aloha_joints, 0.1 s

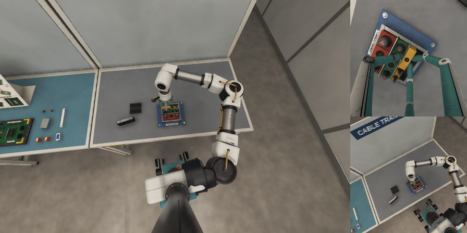R joints 97 33 -89 95 -86 92 -110, 514 -50 78, -2 2 -100, 99 -13 -3, 20, tips 0 -20 200, 11 10 198, -10 10 198. Torso joints 307. Base. Camera 94 -19 946, 35 -8 -93, -23 -97 0
[1.689, 0.569, -1.547, 1.656, -1.502, 1.612, -1.925, 0.11, 0.000, -0.020, 0.200, 0.011, 0.010, 0.198, -0.010, 0.010, 0.198, 0.307, 0.000, 0.000, 0.000]

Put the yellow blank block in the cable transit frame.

[1.703, 0.567, -1.539, 1.651, -1.488, 1.627, -1.927, 0.13, 0.000, -0.022, 0.200, 0.013, 0.011, 0.198, -0.012, 0.011, 0.198, 0.307, 0.000, 0.000, 0.000]
